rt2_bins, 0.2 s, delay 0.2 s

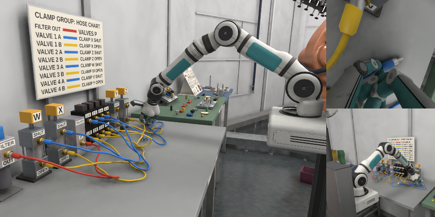R 784 -84 18, 39 -27 -88, -45 -89 7, 15, tips 0 -11 148, -20 6 93, 17 23 147, -5 4 147, 12 4 124. Base. Camera 160 1069 393, 40 -89 -22, -91 -41 1

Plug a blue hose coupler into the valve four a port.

0 127 128 132 128 128 128 254 128 129 127 128 128 128 128 128 128 128 128 128 128 128 128 128 128 128
